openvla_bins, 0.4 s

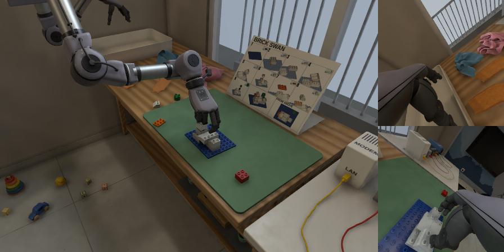R 65 -7 902, 0 80 59, 53 51 -68, 55, tips 15 12 124, 24 82 125, 5 82 125, -11 40 65, -27 38 59. L -396 -591 1418, 1 80 60, -82 35 -46, 96, tips 15 12 123, 26 -105 124, 5 -106 125, -16 -106 122, -40 -102 103. Base. Camera 631, -1 -80 -60

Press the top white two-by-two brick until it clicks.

128 129 128 128 128 128 147 128 128 128 128 128 128 128 128 128 128 128 128 128 128 128 128 128 128 128 128 128 255 128 128 128 128 128 128 128 128 128 128 128 128 128 128 128 128 128 128
